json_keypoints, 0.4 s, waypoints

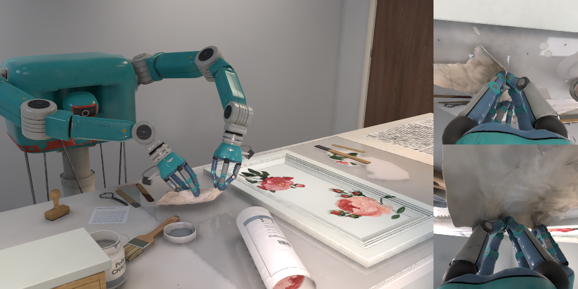R 614 134 55, 53 41 -74, -14 91 40, 0, tips 0 -5 124, 6 0 127, 0 9 126, -9 0 128. L 606 237 49, 8 -34 -94, 66 72 -20, 1, tips 0 6 126, 8 0 128, 0 -9 126, -7 0 126. Camera 1605 -476 566, -78 54 -30, 57 82 1
{"right": {"points": [551.0, 84.8, 144.4, 615.9, 124.9, 51.2, 613.0, 143.3, 59.3], "thumb": [0.0, -4.8, 123.9], "index": [6.2, 0.0, 127.3], "middle": [0.0, 8.9, 125.8], "ring": [-8.6, 0.0, 128.0]}, "left": {"points": [596.3, 277.4, 161.8, 613.1, 244.7, 47.1, 599.3, 229.5, 51.3], "thumb": [0.0, 5.8, 125.6], "index": [8.0, 0.0, 128.4], "middle": [0.0, -8.6, 125.6], "ring": [-6.5, 0.0, 125.6]}}

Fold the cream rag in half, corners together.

{"right": {"points": [550.8, 81.9, 158.7, 607.8, 125.2, 61.8, 604.9, 143.1, 70.2], "thumb": [0.0, 3.9, 119.3], "index": [-10.6, 0.0, 118.2], "middle": [0.0, -7.3, 116.4], "ring": [10.1, 0.0, 117.6]}, "left": {"points": [583.9, 277.4, 175.7, 600.6, 244.3, 61.1, 587.4, 229.8, 65.1], "thumb": [0.0, -5.3, 119.8], "index": [-10.1, 0.0, 120.4], "middle": [0.0, 6.1, 117.7], "ring": [7.1, 0.0, 118.5]}}
